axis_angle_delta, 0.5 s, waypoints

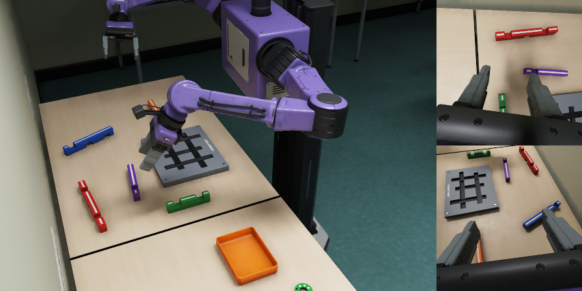R 474 -247 260, 15 80 -58, 98 -6 17, 94. L 508 331 211, 52 -15 -84, -16 -98 7, 56. Base. Camera 633 1354 936, -25 -79 -57, -95 32 -3

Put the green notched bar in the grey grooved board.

right position: 0.0 0.0 0.0
left position: -10.7 -1.4 -14.5; rotation: 0.22 0.79 0.56 22.5
base: 0.0 0.0 0.0
